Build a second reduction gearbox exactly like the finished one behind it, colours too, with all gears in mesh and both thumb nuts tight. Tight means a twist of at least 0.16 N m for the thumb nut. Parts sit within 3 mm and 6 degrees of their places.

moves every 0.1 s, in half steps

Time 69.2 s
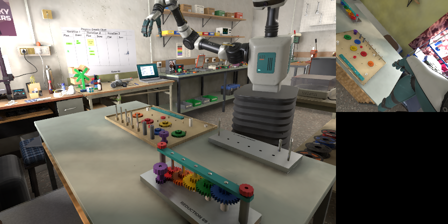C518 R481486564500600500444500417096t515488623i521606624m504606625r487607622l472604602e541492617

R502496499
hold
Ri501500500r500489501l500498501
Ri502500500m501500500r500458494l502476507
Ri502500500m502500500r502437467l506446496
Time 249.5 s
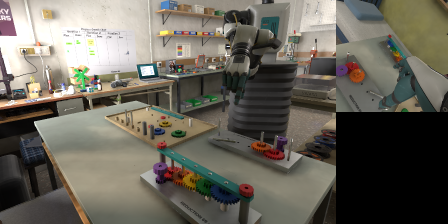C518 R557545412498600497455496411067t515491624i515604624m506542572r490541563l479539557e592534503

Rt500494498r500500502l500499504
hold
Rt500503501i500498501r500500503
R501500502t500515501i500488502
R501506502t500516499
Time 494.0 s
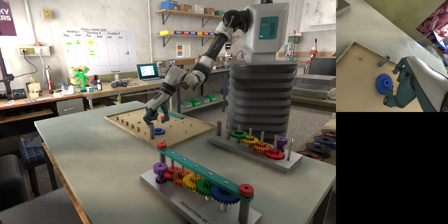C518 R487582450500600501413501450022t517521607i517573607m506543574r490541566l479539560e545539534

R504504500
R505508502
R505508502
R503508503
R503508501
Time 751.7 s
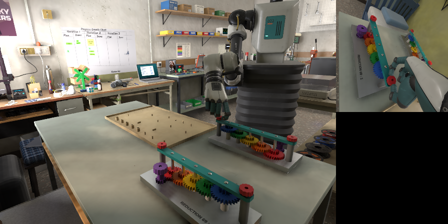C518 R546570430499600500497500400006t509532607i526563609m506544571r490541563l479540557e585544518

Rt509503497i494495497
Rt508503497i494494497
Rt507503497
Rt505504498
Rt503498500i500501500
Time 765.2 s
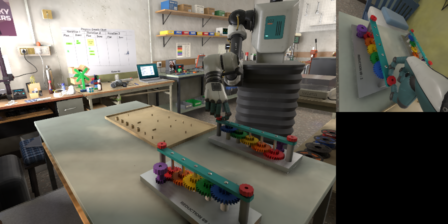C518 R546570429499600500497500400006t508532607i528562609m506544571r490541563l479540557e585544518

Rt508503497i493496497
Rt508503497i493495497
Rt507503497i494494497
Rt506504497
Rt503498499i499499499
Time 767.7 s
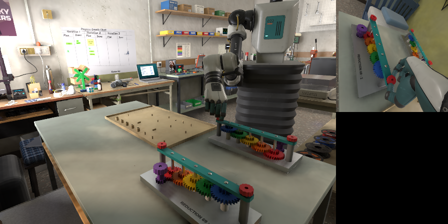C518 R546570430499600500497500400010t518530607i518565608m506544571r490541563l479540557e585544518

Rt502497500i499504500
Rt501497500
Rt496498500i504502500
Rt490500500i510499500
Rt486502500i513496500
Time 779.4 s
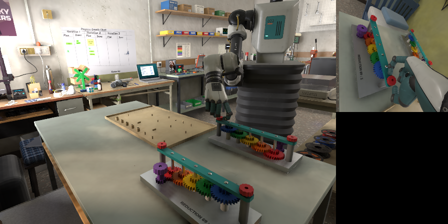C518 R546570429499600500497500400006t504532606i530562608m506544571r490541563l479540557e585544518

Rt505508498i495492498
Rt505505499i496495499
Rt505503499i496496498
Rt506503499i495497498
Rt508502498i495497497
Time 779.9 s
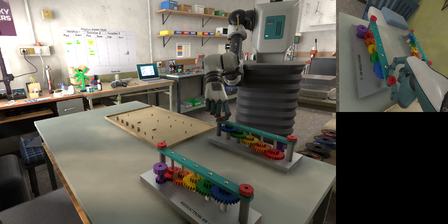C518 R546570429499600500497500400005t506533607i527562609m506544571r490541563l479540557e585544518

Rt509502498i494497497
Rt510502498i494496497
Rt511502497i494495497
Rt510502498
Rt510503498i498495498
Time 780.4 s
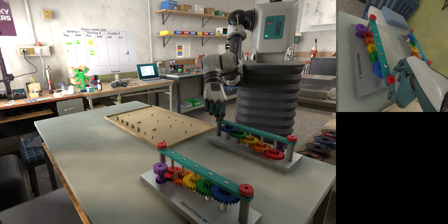C518 R545570430499600500497500400008t512532607i518564608m506544571r490541563l479540557e585544518

Rt507501498i500496498
Rt506499499i499501500
Rt505496499i499505500
hold
Rt502497500
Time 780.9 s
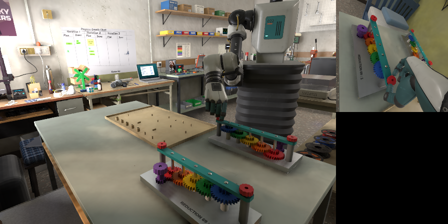C518 R546570429499600500497500400014t519527606i517569608m506544571r490541563l479540557e585544518

Ri500501500
Rt499500500i501500500
Rt501500500i500500499
Rt499499500m500500502r500500501
Rt498498500m500499504r500500502l500500502
Rt498498500
Rt500505500i501495500r500499502l500499502
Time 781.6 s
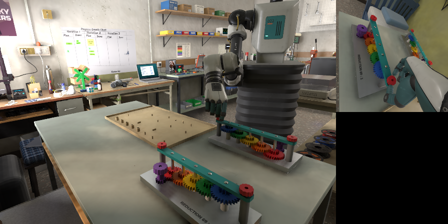C518 R546570429499600500497500400016t517525606i517569607m506543574r490541565l479540558e585544518

Rt500505500
hold
Rt500498500i499500500
Rt500504498i501494497m500500499r500501499
Rt501513494i502486493m500500497r500500497l500500497
Rt502521490i504480488l501500497
Rt502520490m500500497r500500497
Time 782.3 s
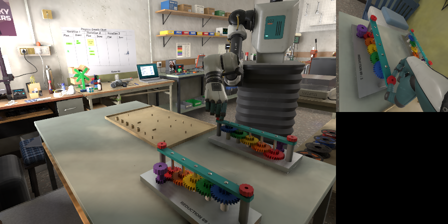C518 R546570429499600500497500400009t517529606i518564607m506543572r490540564l479539557e585544518

Rt502522489i504479488m500500497r500500497l501501498
Rm500500497r500500497l500501498
Ri503478487m500500497r500500497l500500498
Rt502522488m500500497r500500497l500500498
hold
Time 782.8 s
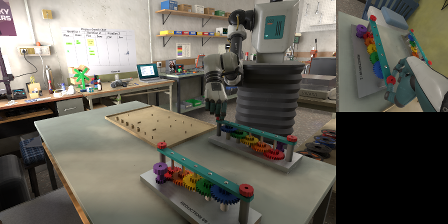C518 R546570429499600500496500400009t518530607i519564608m506543568r490540560l479540554e585544518

Rm500500497r500501497l500501498
R503498501
hold
Rm500501498r499501499l500501499
hold
hold
Rm500501499r500502499
hold
R503496501
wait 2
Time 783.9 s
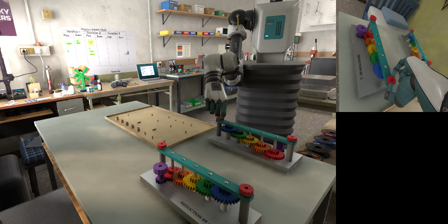C518 R546570429499600500497500400010t518530607i519564608m506545563r490543556l478542551e585544518

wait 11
R503498501500502500500
R503498501500504500500
R503498501500506500500
R501498502498508501500
R501498502498508501500
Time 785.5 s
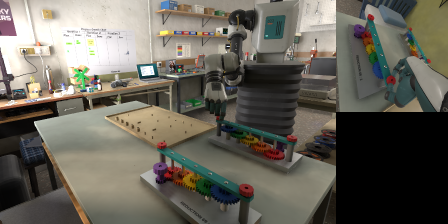C518 R546570429499600499492499400010t517530607i519564608m506545563r490543556l478542551e586544518

R501498502500508500500
R501498502500508500500
R501498502500506500500
R501498502500504500500
R501498502500504500500
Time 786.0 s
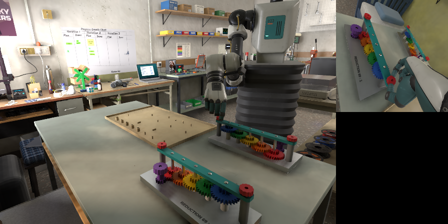C518 R546570429499600500487500401010t517530607i519564608m506545563r490543556l478542551e587544518

R503496501500500500500
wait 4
Rt503516492i502484491
Rt501505498i500495498
Rt500499500i500501500
Rt499496500i499504500
Rt499494500i499506500m500500501
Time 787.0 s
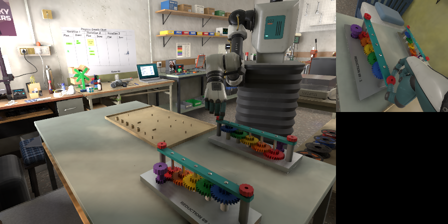C518 R546570430500600500487500401012t517528607i519566608m506545563r490543556l478542551e588544518

Rt498488500i498512499m500499505r500499502l500500503
Rt500491500i498508499m500499506r500498506l500499504
Rt500495499m500500506r500499504l501498506
Rm500500506r500499506
Rm500499505r500499505l500500502
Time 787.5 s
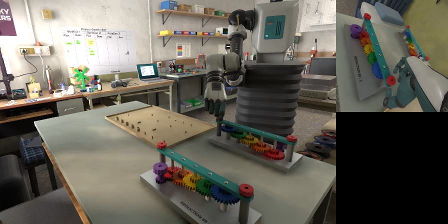C518 R546570430500600500487500401027t516518606i517576607m506544570r490541561l479540557e588544518

Rm500499504r500498503l500500502
Rr500500502
Rr500500501l501499502
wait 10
R503498501500498500500
R503498501500496500500
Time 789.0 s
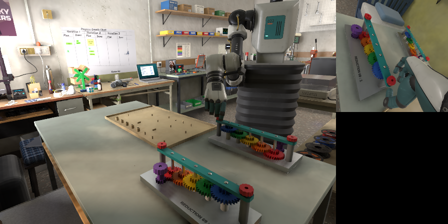C518 R546570430500600500488500401026t516518606i517576607m506543574r490540566l479539559e587544518

R501498502500496500500
R501496502500496500500
R503496501500496500500
R503496501498496501500
R503496501498496501500
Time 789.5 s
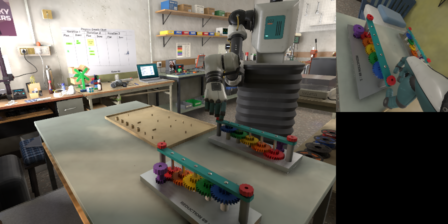C518 R546570430500600499492499400026t516518606i517576607m506543574r490540566l479539559e586544518

R503496501501496502500
R503496501500496500500
R502496499500496500500
R502496499500496500500
R503496501500496500500
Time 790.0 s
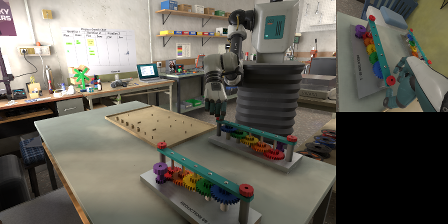C518 R546570429500600500495500400026t516518606i517576607m506543574r490540566l479539559e586544518

hold
hold
hold
R503496501500498500500t501504500i500495500
R503498501500496500500
R502498499500492500500
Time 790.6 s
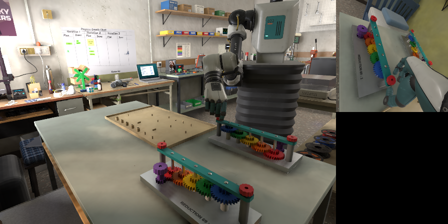C518 R546570430500600500498500400021t517521606i517571607m506543574r490540566l479539559e585544518

R504498498500490500500t500502500
R504496500501484502500t499499500i500498500
R504496500500480500500t500501500i500500501
R503496501500476500500t500500499i500498500
R502496499500474500500t501500500i500501500
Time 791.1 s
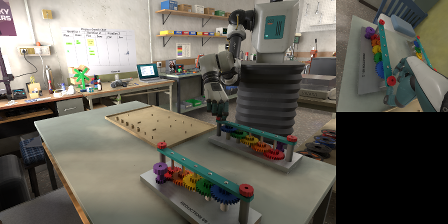C518 R546570429499600500515500401019t517522606i517570608m506543574r490540566l479539559e582543518

R502496499500468500500t500501501
R502496499500466500500t500501501i500501500
R504498500500468500500t500501500
R503498501502472499500
R504498500500478500500
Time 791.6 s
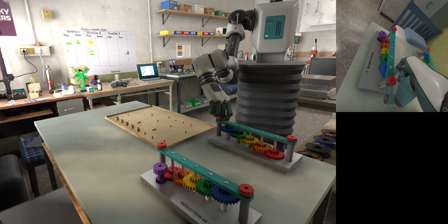C518 R546570429500600500541501409019t517523606i517571608m506543574r490540566l479539559e576539515

R504498500500484500500
R503498501
hold
hold
R503498501500500500500
hold
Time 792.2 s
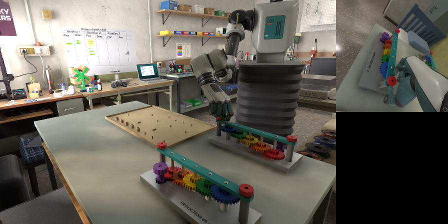C518 R546571429500600500545500411019t517523606i517571608m506543574r490540566l479539559e574538514

hold
hold
Rt501505500i501495500
hold
Ri500495500
Rt500499500i500495500
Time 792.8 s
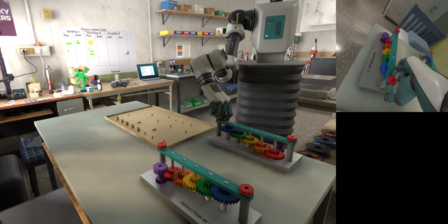C518 R546571429500600500545500411012t518527607i517565608m506543574r490540566l479539559e574538514

Rt499497500i500495500
Ri500498500
Rt500503499i501497498m500500499l500500499
Rt501508497i501494496m500500497r500500497l500500497
Rt501511496i502491495
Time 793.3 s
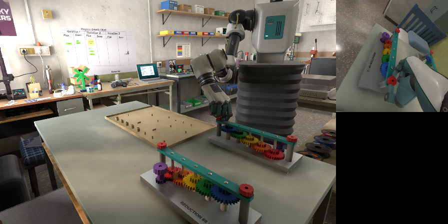C518 R546571429500600500545500411011t517528606i518563607m506543572r490540564l479539558e574538514

Rm500500497r500500497
Rt501510496i502489495m500500497r500500497l501501498
Rm500500497l501501498
Ri502488495m500500497r500500497l501501498
Rm500500497r500500497l500500498
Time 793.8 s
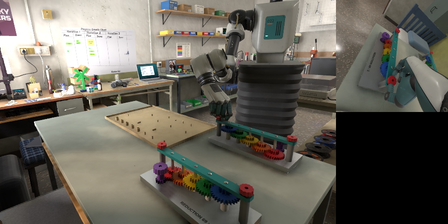C518 R546571429500600500545500411010t517529607i518563608m507543568r490540560l479540554e574538514

hold
Rm500500497r500501497l500500498
hold
hold
R504496500500504500500m500501498r499501499l500501499
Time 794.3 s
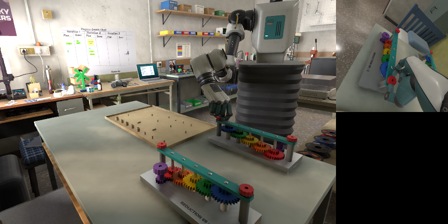C518 R546570429500600500545500411010t518529607i518563608m507544564r490541557l479540552e574538514

R504496500500508500500
R504496500500510500500
R504496500500510500500m500501500r500502499l500501499
R504496500500510500500
R506496500500510500500
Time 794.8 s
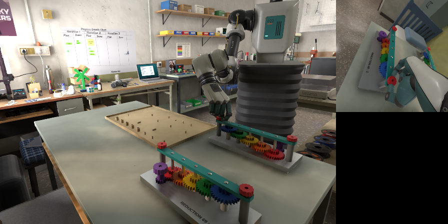C518 R546570429500600500537500407011t516529607i519563608m507545563r490543556l478542551e576539515

R506496500500510500500
R504496500500510500500
R504496500500510500500
R504496500501510502500
R504496500501508502500
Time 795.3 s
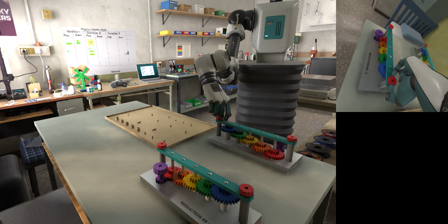C518 R546570429500600501530501405010t515529607i519563608m507545563r490543556l478542551e577540516

R504496500500506500500
R504496498500504500500
R504496498500504500500
hold
R504496498498504501500t505510495i501489494
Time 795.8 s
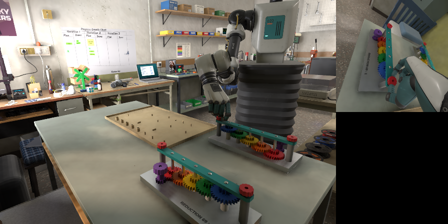C518 R546570429500600500527500404010t515529607i519563608m507545563r490543556l478542551e578541516

R504496498501506502500
hold
R502496499500504500500
R502496499498504501500
hold
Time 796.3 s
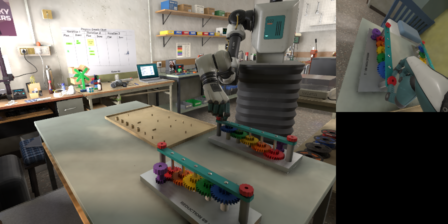C518 R546570429500600500524500403011t516529607i518563608m507545563r490543556l478542551e579541516

R504496500500506500500
R504496500500508500500
R503496501500510500500
R503496501500510500500
R503498501500510500500
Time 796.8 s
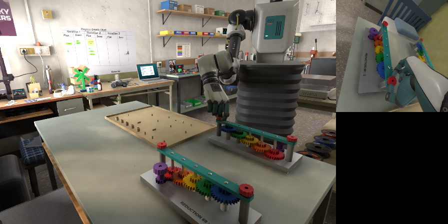C518 R546570429500600500518500402011t516529607i518563608m507545563r490543556l478542551e580542517

R503498501501508502500
R503498501501506502500
R503498501500504500500
R503498501500504500500
R503498501500506500500
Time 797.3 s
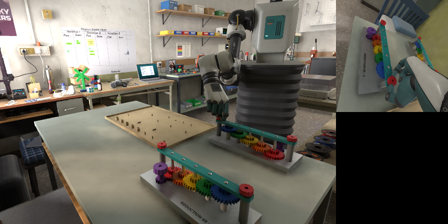C518 R546570429500600500514500401011t516529607i518563608m507545563r490543556l478542551e581542517

hold
R503498503501504502500
R503498501501504502500
R503498501500504500500
R503498501500504500500
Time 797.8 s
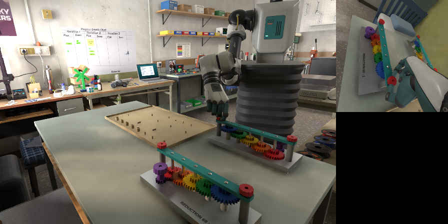C518 R546570429500600500511500401011t516529607i518563608m507545563r490543556l478542551e582542517

R503498501500506500500
hold
R503496501500508500500
R503496501501510502500
R503496501501510502500
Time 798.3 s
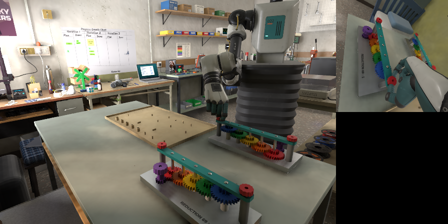C518 R546570429500600500505500400011t516529607i518563608m507545563r490543556l478542551e583543517

R503496501500510500500
R503496501500510500500
R503496503500512500500t506510495i502489495
R503496501500512500500
R503496501500512500500
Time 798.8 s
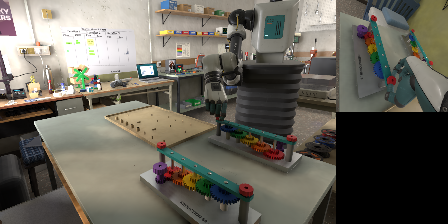C518 R546570429500600500497500400011t517529607i518563608m507545563r490543556l478542551e585543518

R503496501501510502500
R503498501501510502500
R503498501500508500500
R504498500500506500500
R504498500500506500500
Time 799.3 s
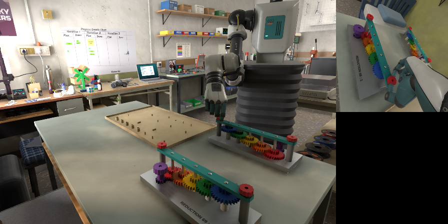C518 R546570429500600500491500400011t517529607i518563608m507545563r490543556l478542551e586544518

hold
R503496501500500500500
hold
hold
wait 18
R504498500501504502500
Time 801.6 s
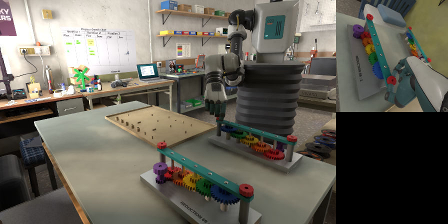C518 R546570429500600500491500400011t517529607i518563608m507545563r490543556l478542551e586544518

R504498500501506502500
R504498500500508500500
R502498499500508500500
R503498501500510500500
R504498500500510500500
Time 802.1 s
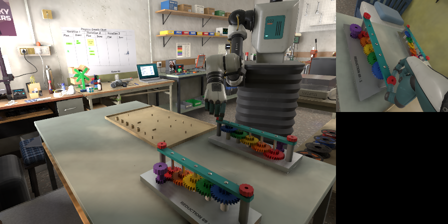C518 R546570429500600500485500401011t517529607i518563608m507545563r490543556l478542551e588544518

R503498501500510500500
R503496501500508500500
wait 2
Rt504507497i501492496
Rt501503499i500497499
Rt500499500i500501500
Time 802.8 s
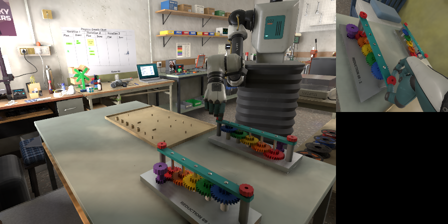C518 R546570429500600500481500402011t517529607i518563608m507545563r490543556l478542551e589544518

Rt500496501i500503500
Rt500494500i499505500
Rt499488500i498514499m500499505r500498504l500498504
Rt499491499i498511499m500500506r500499504l500499503
Rt500495499i499507499m500500506r500498507l501498506
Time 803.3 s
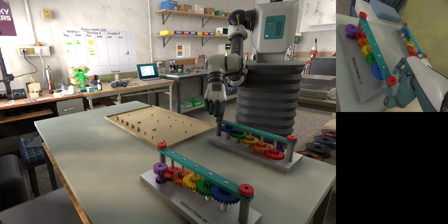C518 R546570429500600500480500402027t515518607i517576608m507544567r490542559l478541553e589544518

Rm500500506r500500504l500500503
Ri500499500m500499505r500500503l500500503
R503494501r500500502l500500502
R503488501m500499502r500500502
R503482501
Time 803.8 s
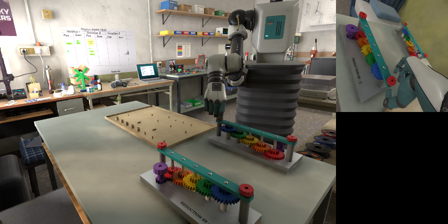C518 R546570429500600500480500402028t516517606i516576607m506544574r490541564l478540558e589544518

R503480501r500500502l500500501
R503480501r500499501
R503472503r500499501l501499501
R502460504
R498448512500502500500
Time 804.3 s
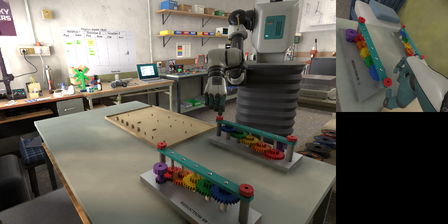C518 R546564430500600500480500402028t516517606i516576607m507543574r490540566l479539559e589543516

R493440520500504500500
R483444537500508500500
R472452553503510501500
R465464562503512501500
R463470563500512500500
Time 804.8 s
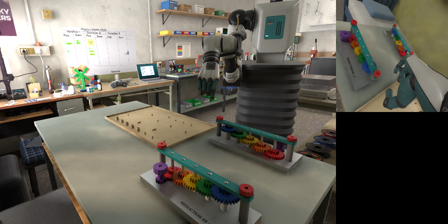C518 R540552440499600500473500404028t516517606i516576607m507543574r490540566l479539559e583544520

R461472564500512500500
R460472566502512499500
R461472564502512499500
R463474558500512500500
R470478547500510500500
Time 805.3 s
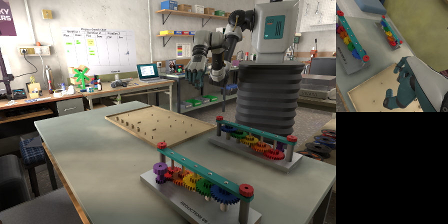C518 R530545456500600500463500407028t516517606i516576607m507543574r490540566l479539559e568545533

R478480535500508500500
R488488522
R495492513500502500500
R498496505
hold
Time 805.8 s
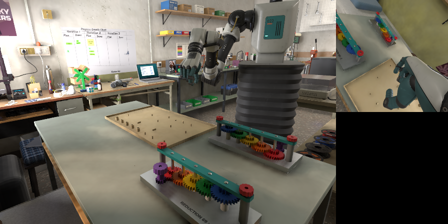C518 R526543461500600500459500409028t516517606i516576607m507543574r490540566l479539559e561544540

hold
hold
hold
hold
hold
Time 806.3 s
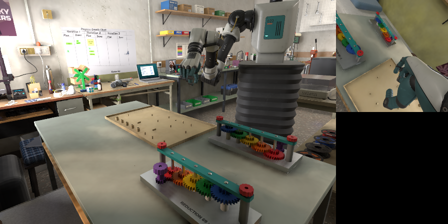C518 R526543461500600500459500409028t516517606i516576607m507543574r490540566l479539559e561544540

hold
hold
hold
hold
hold
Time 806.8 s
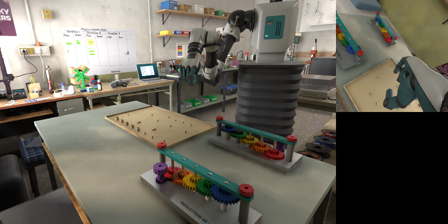C518 R526543461500600500459500409028t516517606i516576607m507543574r490540566l479539559e561544540

done
